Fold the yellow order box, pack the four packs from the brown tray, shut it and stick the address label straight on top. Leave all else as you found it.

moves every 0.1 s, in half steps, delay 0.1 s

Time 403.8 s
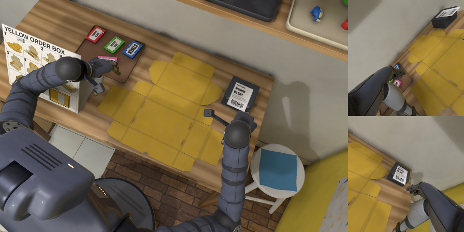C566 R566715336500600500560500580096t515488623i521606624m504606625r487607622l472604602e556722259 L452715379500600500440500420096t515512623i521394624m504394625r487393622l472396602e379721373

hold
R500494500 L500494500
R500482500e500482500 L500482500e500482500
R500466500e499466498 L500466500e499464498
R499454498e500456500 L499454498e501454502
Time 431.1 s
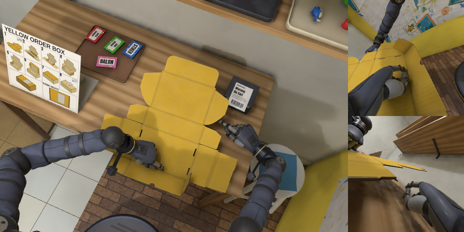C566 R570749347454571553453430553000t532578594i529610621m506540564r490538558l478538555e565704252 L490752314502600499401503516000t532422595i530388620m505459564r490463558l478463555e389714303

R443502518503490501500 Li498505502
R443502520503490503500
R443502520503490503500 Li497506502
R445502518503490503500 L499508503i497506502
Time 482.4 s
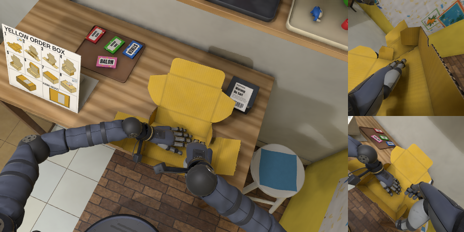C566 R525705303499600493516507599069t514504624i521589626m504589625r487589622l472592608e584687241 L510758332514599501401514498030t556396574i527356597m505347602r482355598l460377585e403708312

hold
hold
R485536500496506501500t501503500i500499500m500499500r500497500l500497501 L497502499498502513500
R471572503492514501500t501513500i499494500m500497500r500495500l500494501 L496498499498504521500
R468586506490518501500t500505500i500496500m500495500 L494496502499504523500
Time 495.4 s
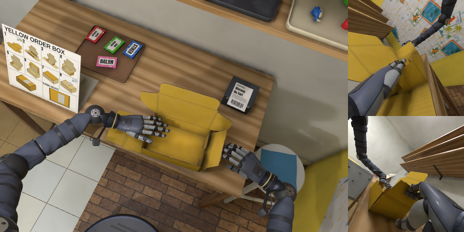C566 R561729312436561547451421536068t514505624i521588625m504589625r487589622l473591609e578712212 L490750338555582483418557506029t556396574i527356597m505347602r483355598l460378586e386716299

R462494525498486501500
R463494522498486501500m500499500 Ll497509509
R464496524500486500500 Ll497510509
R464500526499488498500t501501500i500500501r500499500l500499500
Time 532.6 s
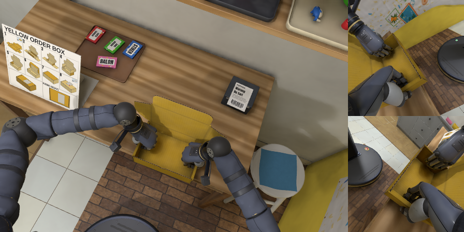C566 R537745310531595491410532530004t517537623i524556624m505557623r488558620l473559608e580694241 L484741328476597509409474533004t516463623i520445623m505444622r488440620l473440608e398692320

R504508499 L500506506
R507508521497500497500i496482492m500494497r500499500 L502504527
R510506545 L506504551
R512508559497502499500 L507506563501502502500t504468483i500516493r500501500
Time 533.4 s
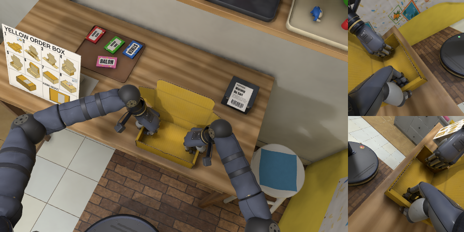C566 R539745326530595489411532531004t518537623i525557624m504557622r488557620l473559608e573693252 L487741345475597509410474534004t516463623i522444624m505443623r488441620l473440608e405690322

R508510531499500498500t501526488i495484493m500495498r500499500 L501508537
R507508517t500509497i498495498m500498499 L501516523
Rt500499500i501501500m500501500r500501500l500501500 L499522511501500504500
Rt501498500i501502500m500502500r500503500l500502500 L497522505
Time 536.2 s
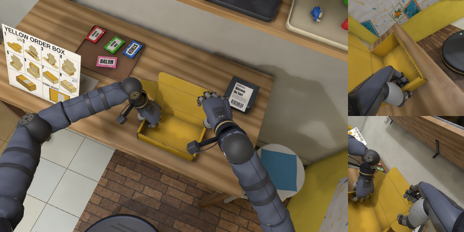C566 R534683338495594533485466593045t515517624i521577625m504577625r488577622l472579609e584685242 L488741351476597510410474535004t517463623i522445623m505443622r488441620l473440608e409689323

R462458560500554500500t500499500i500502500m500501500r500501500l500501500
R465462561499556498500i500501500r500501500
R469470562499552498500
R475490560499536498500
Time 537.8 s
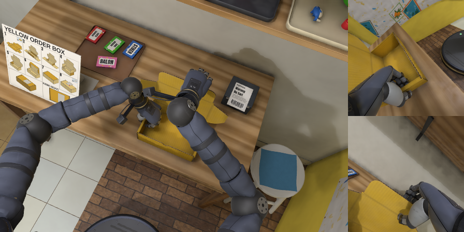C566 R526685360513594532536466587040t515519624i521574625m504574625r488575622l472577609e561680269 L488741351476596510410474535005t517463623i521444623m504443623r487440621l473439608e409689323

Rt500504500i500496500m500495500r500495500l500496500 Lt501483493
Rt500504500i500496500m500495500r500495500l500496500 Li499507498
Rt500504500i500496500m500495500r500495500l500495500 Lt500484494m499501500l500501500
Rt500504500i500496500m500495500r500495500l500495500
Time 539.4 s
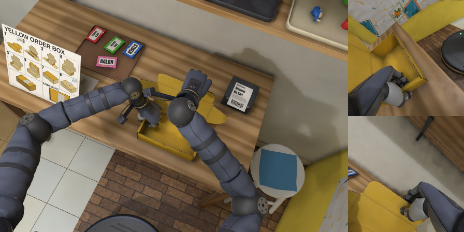C566 R526684360513594532536465587003t515534625i521554626m504551626r488552622l472556610e561680269 L488742351475596510410473535006t517464623i521444624m504442623r488441621l473442609e409689323

R488510475515500493500t501516496i499496498m500498499r500498499l500499500
R486514469520502491500t502522493i499493496m500495497r500497499
R487518473526502490500t503521492i499492496r501496498l501498499
R491524478528500489500m501493496r501495498
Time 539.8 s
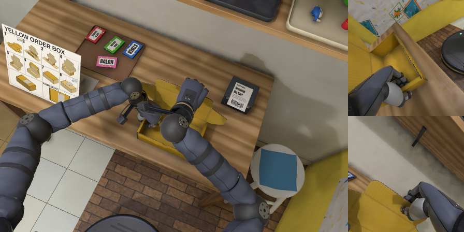C566 R523685354519588544534452581000t515538624i521552624m504552626r487553622l472557610e564684266 L487742351475596510410473535006t517464623i521444624m504442623r488441621l473442609e409689323

R495528483530500488500
R496534487530502488500t502518493
R497540490530502488500e508534472
R499546498530502488500t502519492m500493497r500496498l500498500
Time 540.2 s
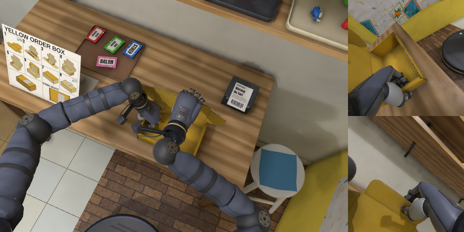C566 R521687350527572564528431567000t515539624i521553624m505552625r487553622l472557609e567691260 L487742351475596510410474535006t516463623i521444624m504442623r488441621l473442609e409689323

R502550506528502489500
R505550509528500489500
R506546511530500488500
R505542509530502488500
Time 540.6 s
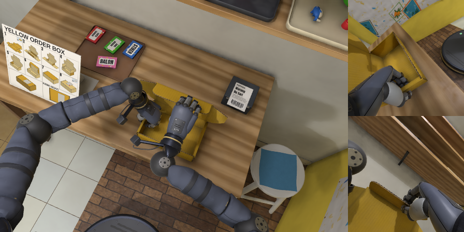C566 R521692350533552579520415548000t515540624i521553624m504553626r487553622l472555609e567698254 L487742351475596510410474535006t516463623i521444624m504442623r488441621l473442609e409689323

R505542509530502488500e492522488
R506540511530500488500
R506538513526500490500
R506530511515500493500
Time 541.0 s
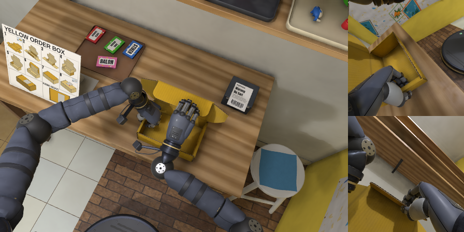C566 R522697351537528588511404526000t515540624i521553624m504554626r487553622l472555609e566703252 L487742351475596510410474535006t516463623i521444624m504442623r488441621l473442609e409689323

Rt502515495i500494498m500494498r501498499l500499500
Rt500505498i500498499m500498499r500499500
Rt500499500i500501500m500501500r500501500l500501500
Rt500498500i500501500m500502500r500502500l500503500
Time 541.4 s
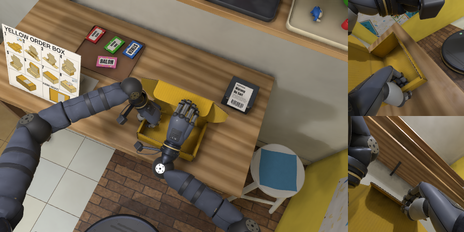C566 R522698351538523590508403521000t515539624i521554625m504555626r487554622l473555609e564704252 L487742351475596510410474535006t516463623i521444624m504442623r488441621l473442609e409689323

R504512507t500497500i500502500m500502500r500503500l500505500
Rt500496500i500503500m500503500r500504500l500505500
Rt500488500i500512500m500513499r500513499l499513500
Rt500489500i500515499m500514498r500514499l500511500
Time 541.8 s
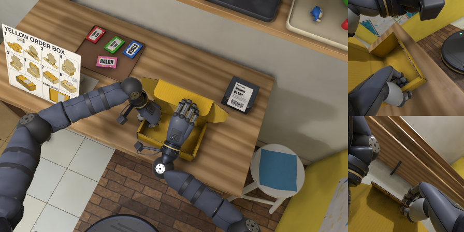C566 R522699351537523590509403522009t515535624i521559625m504560627r487559623l473560609e564704251 L487742351475596510410473535006t516463623i521444624m504442623r488441621l473442609e409689323

Rt500491500i500514499m500512498r501511498l500509500
Ri500509499m500507498r502508498l500504500
R503502503496500501500i500503500m500503499
R497480490478500509500i500496501m500497501r501502500
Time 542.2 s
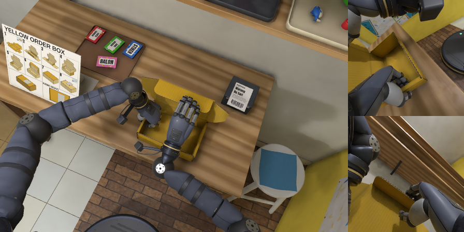C566 R522700351538524589509403522035t515525624i521576624m504575624r488574620l472572609e564705251 L487742351475596510410473535006t516463623i521444624m504442623r488441621l473442609e409689323

R492456473457500518500i500493501m500495501r500497501e521476502
R485456446452494519500m500495501r499495501e529472497
R487470426455488516500r499495501e536476482
R511496421466478511500e562474445
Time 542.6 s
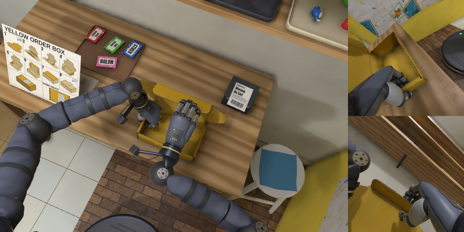C566 R519693341530553579519415550031t515524624i521571625m504571625r488572621l472572609e569701251 L487742351475596510410474535006t517463623i521444624m504442623r488441621l473442609e409689323

R536520421475468506500e588464401
R553534422480462502500e596452367
R560538424482460504500e588436346
R558540425484460503500e569424342
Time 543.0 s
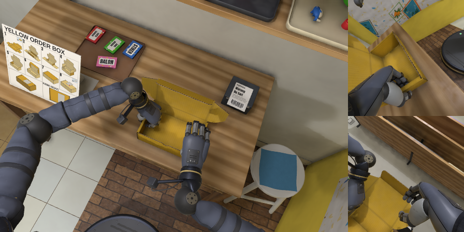C566 R527697323510568572506427568030t515524624i521569625m504570625r488570622l472572609e586693231 L488742351475596510410473535006t517464623i521444624m504442623r488441621l473442609e409689323

R556544426484464503500
R555556434484470501500
R553564443483474499500
R551568450483476499500
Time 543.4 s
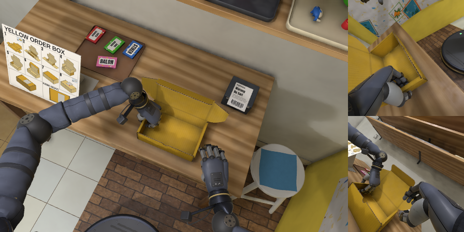C566 R538708306492576564489435576030t515524624i521569625m504570625r488570622l472572609e596677199 L488742351475596510410473535006t516464623i521444624m504442623r488441621l473442609e409689323

R550566453485480499500
R551562457487482498500
R550556459487482498500
R535540472489488497500
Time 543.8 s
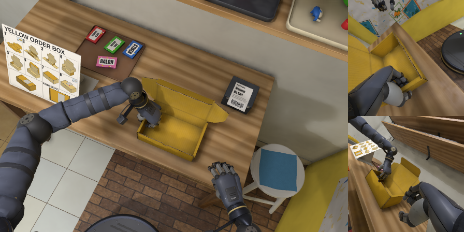C566 R549721295484583554476444579030t515524624i521569625m504570625r488570622l472572609e596669184 L488742351475596510410473535006t517464623i521444624m504442623r488441621l473442609e409689323

R513520489
R503506501
hold
hold
hold
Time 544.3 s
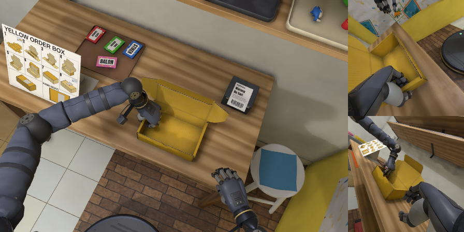C566 R551725292483585550472447580030t515524624i521569625m504570625r488570622l472572609e595667181 L487742351475596510410473535006t517464623i521444624m504442623r488441621l473442609e409689323

R501500502500498500500
hold
hold
hold
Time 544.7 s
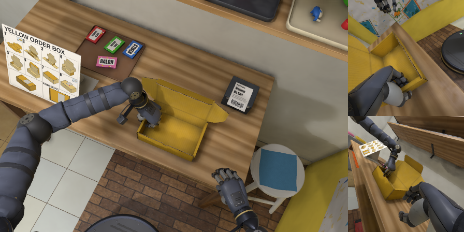C566 R552725292483585550471447580030t515524624i521569625m504570625r488570622l472572609e595667181 L488742351475596510410473535006t516464623i521444624m504442623r488441621l473442609e409689323

L497514503t499487495i500506498
L497510503t499491497i500504499m500500501
L497506503t500497499i500502500m500500501
L496504501t500501500i500499500m500499500r500499500l500499500
L496502501t500502500i500498500m500498499r500498500l500497500
L496494501499500498500t500499500i500501500m500500499r500499500l500499500
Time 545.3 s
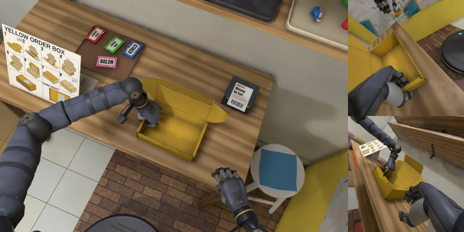C566 R552725292483585550471447580030t515524624i521569625m504570625r488570622l472572609e595667181 L487742351475596510410473535008t516465623i521442624m504441624r488440621l473442609e409689323

L496454499496498489500t500500499i499500500m500499500r500499500l500499500
L491418499493490477500t500504500i500497500m500496500r500496500l500496500e455480504
L471416494495466472500t499516500i500484500m500486501r500486501l500487500e416486493
L450438487500440473500t499507501i500491500m500494501r500495501l499492500e383498476
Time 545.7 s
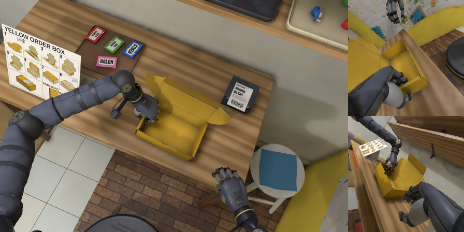C566 R552725292483585550471447580030t515524624i521569625m504570625r488570622l472572609e595667181 L486730351486599505405485529014t516468623i521440624m504438623r487437621l473438609e403687323

L432464477506426479500t499511501i500488501m500489502r500490501l500487500
L422482472508420487500t500504500i500496500m500495501r500496500l500493500
R499500498 L423492470510418491500t500509501i500491501m500490501r500490500l500489500
L426496471510418491500t500503500i500498500m500498500r500497500l500497500
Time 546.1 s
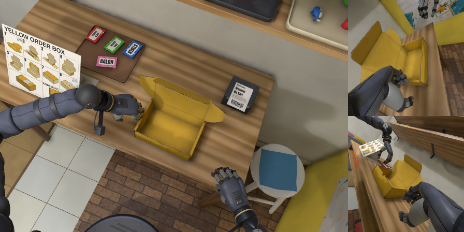C566 R551725292483585550471447580030t515524624i521569625m504570625r488570622l472572609e595667181 L471723346497600506404499472038t515480624i521427625m504426625r487426622l472424610e377686316

L426504477510416491500t500507500i500493500m500494500r500493500l500494500
L426512486510416493500t500503500i500498500m500498500r500498500l500498499
L427522494510416493500t500506500i500494500m500494500r500495500l500495499
L425530496510416493500t500503500i500497500m500497500
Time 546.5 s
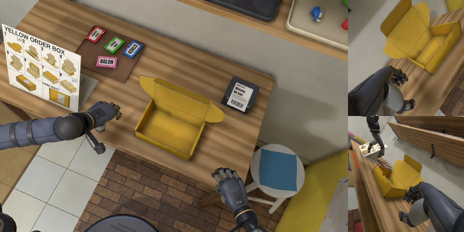C566 R551725292483585550471447580030t515524624i521569625m504570625r488570622l472572609e595667181 L454724342498599513439509421051t515486624i521420625m504420625r487420622l472418609e361686305

L428534498510416493500t500504500i500495500m500496500r500495500l501497500
L429536501510416493500t500503500m500497500l500497500
L430536503510416493500t500504500i500496500m500496500r500496500l500496500
L430532503509418495500t500504500r500497500e521536493
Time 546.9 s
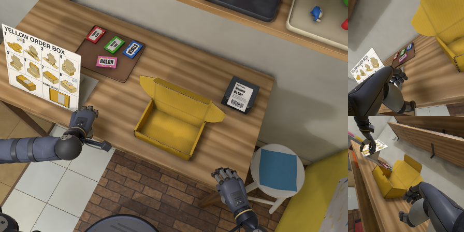C566 R551725292483585550471447580030t515524624i521569625m504570625r488570622l472572609e595667181 L438731342495598519499519402060t515490624i521415625m504416625r487415622l473413609e359693300

L440526502507430496500i500498500m500498500
L454522502506446498500l500499500
L475514502502470499500l500500501
L492506501501490502500
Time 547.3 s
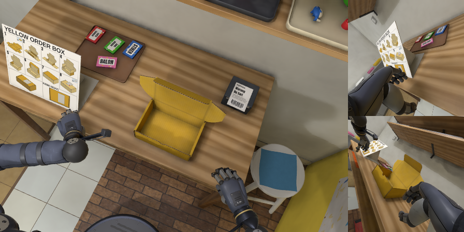C566 R551725292483585550471447580030t515524624i521569625m504570625r488570622l472572609e595667181 L426736343490597521544524413065t515494624i521413625m504413625r487413622l472410609e362699298

Ll500501500
Ll500499500
hold
hold
L499500498
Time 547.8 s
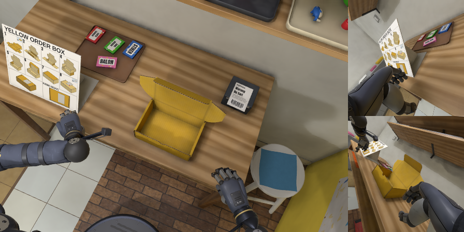C566 R551725292483585550471447580030t515524624i521569625m504570625r488570622l472572609e595667181 L426736343489597521545524414065t515494624i521413625m504413625r487413622l473412609e363700298

R501498497
L499498498
R499500498
L500500500
